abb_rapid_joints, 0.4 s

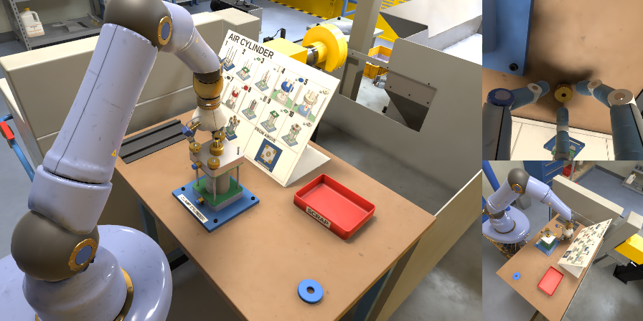R joints -16 39 9 93 -7 49 -42, 527 190 28, 0 0 -100, 35 94 0, 41, tips 0 -29 146, 25 15 147, -24 14 147. Torso joints 514. Base. Camera 1 -407 646, 57 52 -64, 69 -72 3
MoveAbsJ [-15.6,38.8,9.0,92.8,-7.2,49.2,-42.0], vmax, fine, tool0;
g_MoveTo 41.1;
Set_thumb [0.0,-28.8,146.3];
Set_index [24.7,14.6,146.6];
Set_middle [-24.4,14.0,146.5];
Set_torso [513.7];
Set_base [0.0,0.0,0.0];

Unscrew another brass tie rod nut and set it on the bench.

MoveAbsJ [-15.2,35.2,9.6,91.4,-6.6,54.2,-42.5], vmax, fine, tool0;
g_MoveTo 41.4;
Set_thumb [0.0,-29.1,146.3];
Set_index [25.4,14.9,146.2];
Set_middle [-25.0,14.4,146.1];
Set_base [0.1,-0.1,0.0];
